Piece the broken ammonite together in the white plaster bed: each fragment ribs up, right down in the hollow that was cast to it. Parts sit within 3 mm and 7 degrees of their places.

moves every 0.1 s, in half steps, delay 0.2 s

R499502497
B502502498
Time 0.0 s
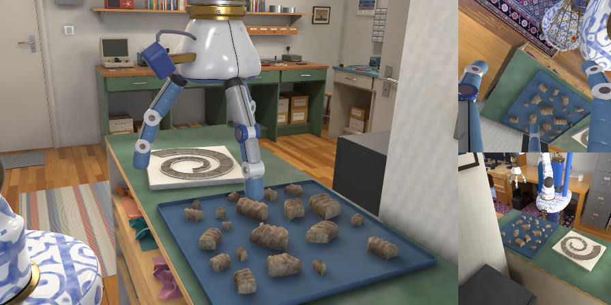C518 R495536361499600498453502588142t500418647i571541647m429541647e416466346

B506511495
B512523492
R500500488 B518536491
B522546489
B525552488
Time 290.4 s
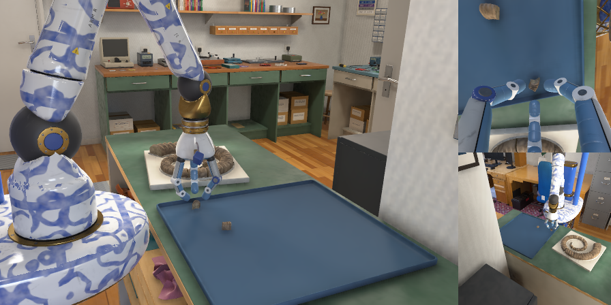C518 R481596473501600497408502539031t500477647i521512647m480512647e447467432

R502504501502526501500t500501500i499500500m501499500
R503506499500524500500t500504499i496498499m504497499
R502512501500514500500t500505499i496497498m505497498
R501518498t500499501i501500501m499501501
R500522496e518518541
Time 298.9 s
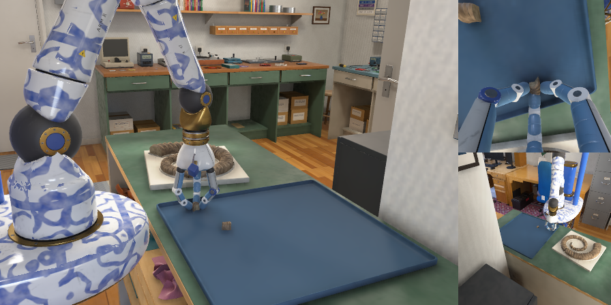C518 R481603473500600497413501549009t500484646i515508646m495502645e451470437

Rt500494501i503502501m488507502
Rt500493501i505503501m486509502
Rt500492501i506503501
Rt500493501m492505501
Ri505502501m494503501
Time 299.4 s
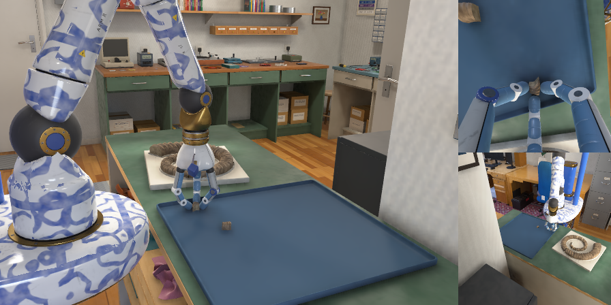C518 R481603473500600497413501549023t500480646i517510646m484509646e451470437

Rt500496501m495503501
R500498496m495502501
R500486496m496502501
R500474496t500502499i498499499m502499499
R500462493t500507498i492496497m509495497
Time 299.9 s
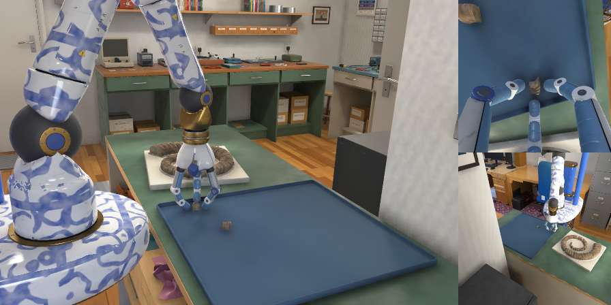C518 R481601473500600497413501549034t500474647i522512647m478512647e450470436

R500464493t500502500i498499500m502499500
R500482496t500501500i498499500m502499500
Rt500498501i503502501m497502501
hold
hold
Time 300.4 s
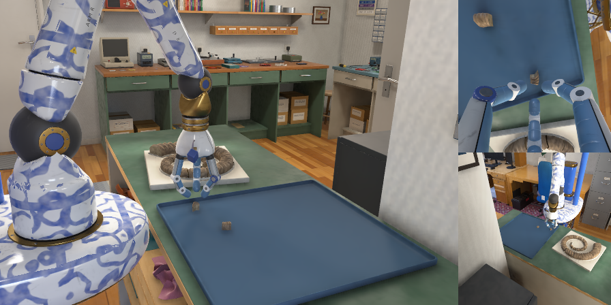C518 R481595473500600497413501549026t500478646i518511646m482510646e446467432

R500500493500482500500
R501500491500468500500
R498502492500470500500
R497502494500478500500
R500504493502488501500
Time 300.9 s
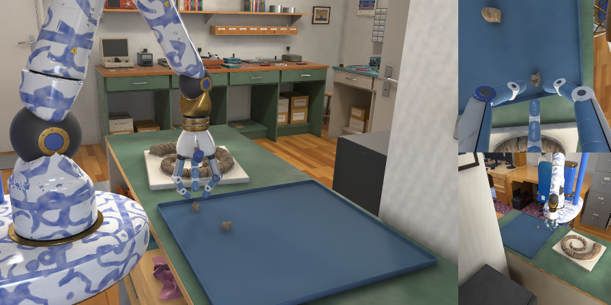C518 R481595472500600497407501536030t500477647i520512646m481511646e446467431

R500508493502494501500
hold
hold
hold
R502506497500512500500
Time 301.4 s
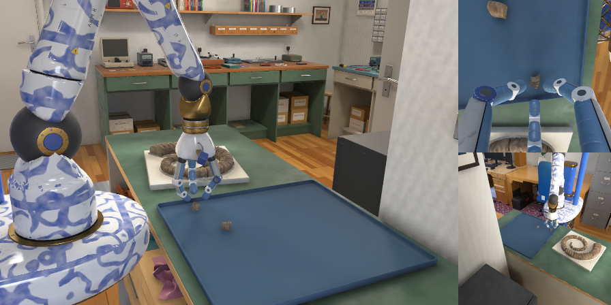C518 R481596472500600498404501528030t500477647i520512646m481511646e447467431

R502510497500522500500
R502516497500516500500
R500520496
R500522496
R499520497
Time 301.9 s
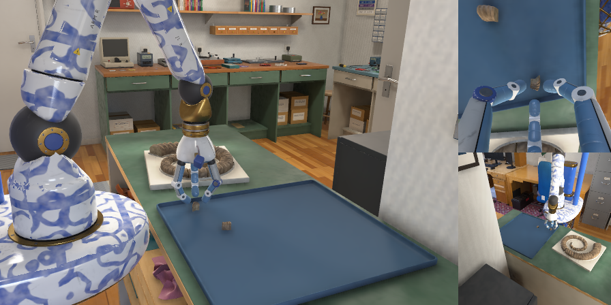C518 R481598472500600497407501538030t500477647i520512646m481511646e448468433

R499516497
R500512496
R500506496
hold
hold
